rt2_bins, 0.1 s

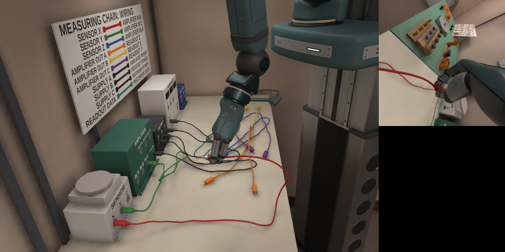R 416 104 190, 20 -29 -94, 72 69 -6, 6, tips 10 37 123, 24 56 125, 11 60 125. Base. Camera 659 647 567, -28 -85 -44, -93 35 -9

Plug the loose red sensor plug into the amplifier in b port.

0 119 139 114 137 125 129 255 128 128 128 128 128 128 128 128 128 128 128 128
